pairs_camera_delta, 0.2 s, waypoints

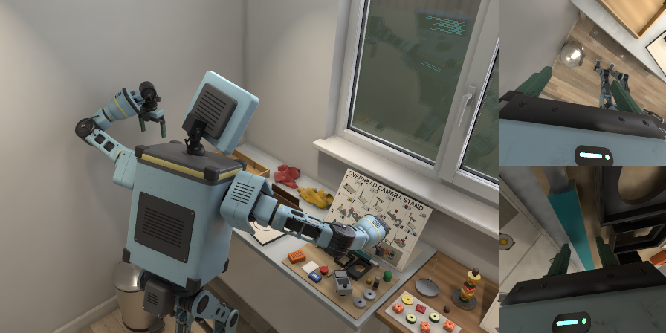R 461 368 1882, -28 59 76, -74 37 -56, 49. L -455 -162 2000, -1 83 56, 88 27 -39, 110. Base. Camera 1370, 0 -83 -55

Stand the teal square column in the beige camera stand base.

R: position x=+0 y=+0 z=+0 rotation rx=+0.0 ry=+0.4 rz=+0.3 grip=-40
